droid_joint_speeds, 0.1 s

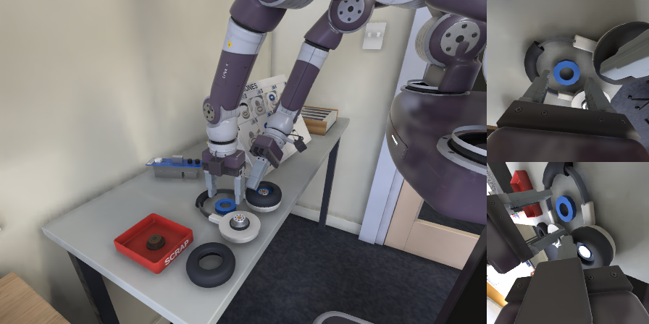R joints -4 24 85 50 88 44 -62, 430 -7 64, 18 71 -69, -16 -67 -73, 0. L joints -20 58 17 78 0 28 109, 486 38 46, 0 0 -100, -100 2 0, 68. Torso joints 778. Base. Camera 226 520 412, 36 -82 -45, -92 -39 -1

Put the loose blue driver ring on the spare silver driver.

[0.00, 0.00, 0.00, 0.00, 0.00, 0.00, 0.00, 1.00, 0.00, 0.02, -0.01, -0.02, 0.00, 0.01, 0.00, 0.28, 0.000, 0.000, 0.000, 0.00]
